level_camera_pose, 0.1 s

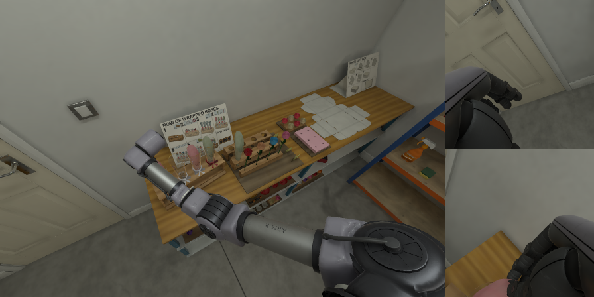R -312 628 422, 2 100 -2, -69 3 73, 0, tips 15 41 124, 21 54 125, 5 51 125, -12 43 56, -28 40 51. L -475 691 -131, 0 100 0, 74 0 -67, 96, tips 15 12 123, 26 -105 124, 5 -106 125, -16 -106 122, -40 -102 103. Base. Head -48 52. Camera 944, 0 79 62, 100 0 0
R422657356502600498431503573000t500500500i500500500m500500500r500500500l500500500 L381673217500600500574500433096t500500500i500500500m500500500r500500500l500500500 B500500500 E500500

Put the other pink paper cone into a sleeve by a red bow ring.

R422659356t501510496i500496499m500495498l500500501
